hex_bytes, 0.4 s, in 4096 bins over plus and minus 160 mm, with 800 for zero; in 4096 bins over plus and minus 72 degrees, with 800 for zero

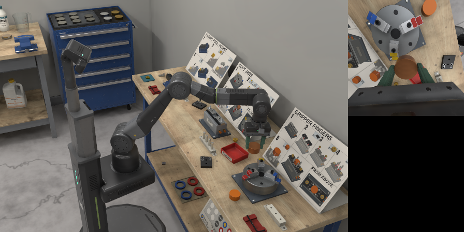R 389 1102 1399, -1 100 0, -100 -1 -2, 56. Base. Camera 2168, 1 56 83, 100 -1 0

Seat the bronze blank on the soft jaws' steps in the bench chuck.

B9F6DC8AD8037FB8DB963800800800
